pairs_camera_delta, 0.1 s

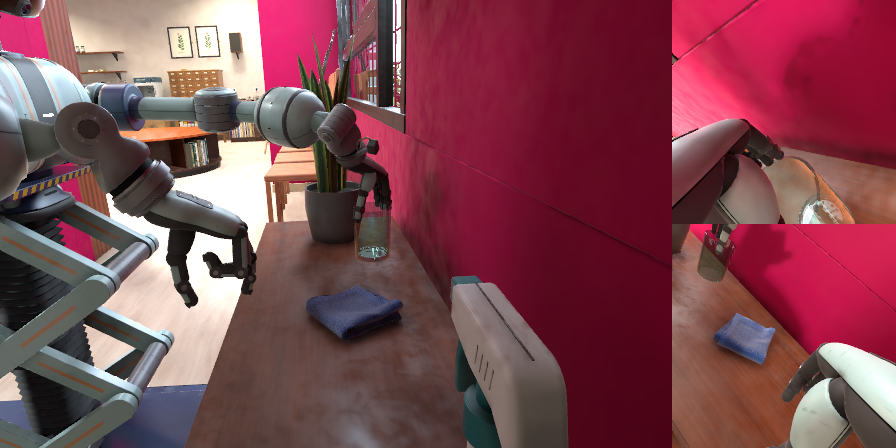R -142 80 516, 4 95 31, 92 -16 35, 33, tips 15 14 125, 15 80 126, 6 43 74, -10 40 66. L 83 -29 943, 3 95 31, -61 26 -75, 96, tips 15 12 123, 21 -104 125, 4 -106 126, -12 -107 121. Camera 974, -4 -95 -31

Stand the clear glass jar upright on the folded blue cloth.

R: grip=+1 thumb thumb_x=+0 thumb_y=+0 thumb_z=+0 index index_x=-1 index_y=+1 index_z=+0 middle middle_x=+0 middle_y=+0 middle_z=+1 ring ring_x=+0 ring_y=+0 ring_z=+0 | L: position x=+1 y=+8 z=+2 rotation rx=+0.0 ry=+0.0 rz=+0.0 thumb thumb_x=+0 thumb_y=+0 thumb_z=+0 index index_x=+0 index_y=-2 index_z=+0 middle middle_x=+0 middle_y=+0 middle_z=+0 ring ring_x=+0 ring_y=+0 ring_z=+0
